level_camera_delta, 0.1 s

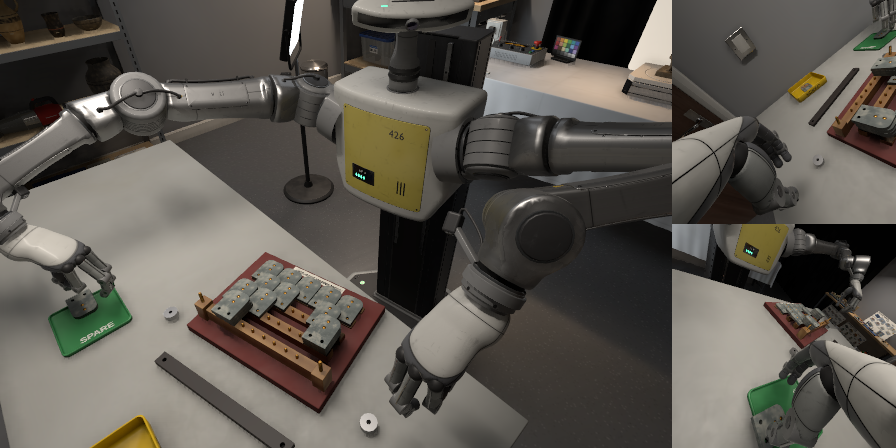R -491 534 482, 0 100 1, 99 0 -16, 63, tips 12 12 134, 26 90 135, 7 90 136, -11 43 71. L 92 462 240, 0 100 0, 79 0 61, 35, tips 14 -25 134, 25 -76 135, 7 -77 135, -11 -43 71. Base. Camera 589, -2 64 77, 100 4 0

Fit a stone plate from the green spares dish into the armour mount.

R494501497499520500499t500500500i500499500m500500500r500500500 L500500500500500500501t500500499i500500500m500500499r500500500 B500500500
